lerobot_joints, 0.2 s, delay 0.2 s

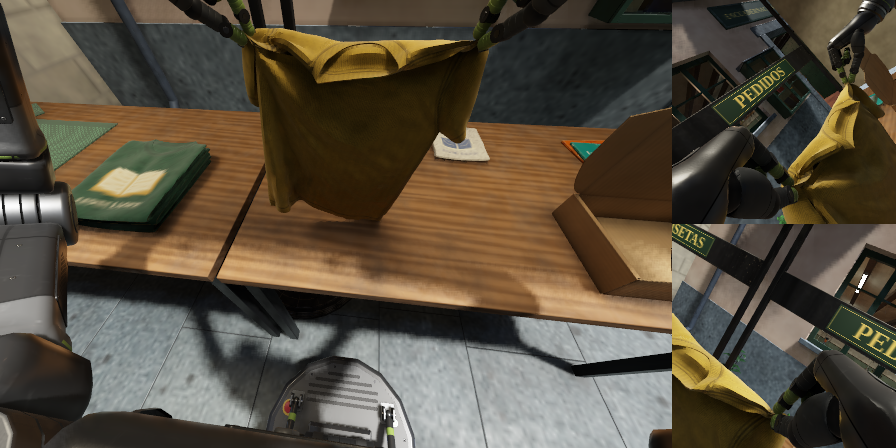R joints 91 39 -30 118 62 -89 43, 485 -125 1222, 46 34 -82, 78 28 56, 0, tips 13 38 125, 17 51 126, 6 45 63, -10 42 56, -22 42 51. L joints 86 47 -24 105 92 -78 1, 485 174 1221, 39 -40 -83, -48 68 -56, 0, tips 15 -40 125, 16 -54 126, 6 -45 63, -10 -43 56, -22 -42 51. Torso joints 216. Base. Camera 131 10 1294, 60 8 -79, 11 -99 -1
{"right_j1.pos": 91.5, "right_j2.pos": 38.6, "right_j3.pos": -30.0, "right_j4.pos": 118.1, "right_j5.pos": 62.1, "right_j6.pos": -89.0, "right_j7.pos": 43.3, "right_grip.pos": 0, "right_thumb_x.pos": 12.7, "right_thumb_y.pos": 37.7, "right_thumb_z.pos": 125.0, "right_index_x.pos": 16.6, "right_index_y.pos": 51.4, "right_index_z.pos": 125.6, "right_middle_x.pos": 6.4, "right_middle_y.pos": 44.7, "right_middle_z.pos": 63.1, "right_ring_x.pos": -10.1, "right_ring_y.pos": 42.5, "right_ring_z.pos": 56.0, "right_little_x.pos": -21.9, "right_little_y.pos": 41.9, "right_little_z.pos": 51.2, "left_j1.pos": 86.2, "left_j2.pos": 46.7, "left_j3.pos": -23.5, "left_j4.pos": 105.1, "left_j5.pos": 91.7, "left_j6.pos": -77.7, "left_j7.pos": 0.8, "left_grip.pos": 0, "left_thumb_x.pos": 14.6, "left_thumb_y.pos": -40.1, "left_thumb_z.pos": 125.5, "left_index_x.pos": 16.1, "left_index_y.pos": -54.2, "left_index_z.pos": 126.3, "left_middle_x.pos": 6.5, "left_middle_y.pos": -44.7, "left_middle_z.pos": 62.8, "left_ring_x.pos": -9.9, "left_ring_y.pos": -43.3, "left_ring_z.pos": 55.7, "left_little_x.pos": -21.9, "left_little_y.pos": -41.8, "left_little_z.pos": 50.7, "t1.pos": 215.5, "forward.pos": 0.0, "left.pos": 0.0, "turn_left.pos": 0.0}

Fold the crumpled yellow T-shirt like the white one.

{"right_j1.pos": 92.5, "right_j2.pos": 38.7, "right_j3.pos": -29.1, "right_j4.pos": 117.9, "right_j5.pos": 63.3, "right_j6.pos": -89.4, "right_j7.pos": 43.3, "right_grip.pos": 0, "right_thumb_x.pos": 17.2, "right_thumb_y.pos": 58.6, "right_thumb_z.pos": 117.2, "right_index_x.pos": 20.5, "right_index_y.pos": 31.2, "right_index_z.pos": 116.8, "right_middle_x.pos": 6.4, "right_middle_y.pos": 44.5, "right_middle_z.pos": 62.8, "right_ring_x.pos": -10.6, "right_ring_y.pos": 42.0, "right_ring_z.pos": 56.6, "right_little_x.pos": -21.3, "right_little_y.pos": 41.3, "right_little_z.pos": 51.9, "left_j1.pos": 87.9, "left_j2.pos": 47.2, "left_j3.pos": -23.9, "left_j4.pos": 105.0, "left_j5.pos": 92.6, "left_j6.pos": -77.6, "left_j7.pos": 1.6, "left_grip.pos": 0, "left_thumb_x.pos": 19.5, "left_thumb_y.pos": -76.2, "left_thumb_z.pos": 107.5, "left_index_x.pos": 24.0, "left_index_y.pos": -19.3, "left_index_z.pos": 107.3, "left_middle_x.pos": 6.5, "left_middle_y.pos": -44.7, "left_middle_z.pos": 63.1, "left_ring_x.pos": -10.3, "left_ring_y.pos": -42.9, "left_ring_z.pos": 55.9, "left_little_x.pos": -21.5, "left_little_y.pos": -41.8, "left_little_z.pos": 50.7, "t1.pos": 215.1, "forward.pos": 0.1, "left.pos": -0.1, "turn_left.pos": 0.0}
